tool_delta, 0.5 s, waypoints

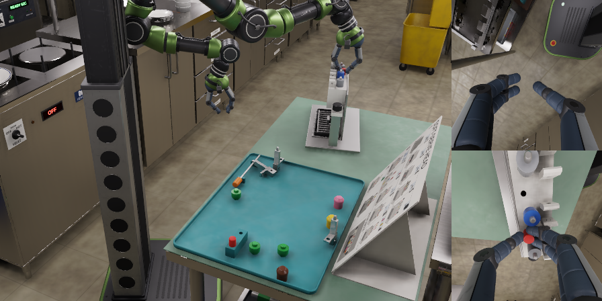R 408 654 1639, -4 100 4, -97 -5 22, 5, tips 0 -12 145, 12 8 145, -12 13 147. L -12 862 1752, 19 98 1, -98 19 -4, 20, tips 0 19 145, 12 -18 147, -12 -18 147. Base. Camera 1772, 0 51 86, 100 0 0

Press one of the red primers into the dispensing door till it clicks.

R503501521500500500495t500514493i500492496m500486494 L500500500500500500501t500500500i500500500m500500500 B500500500
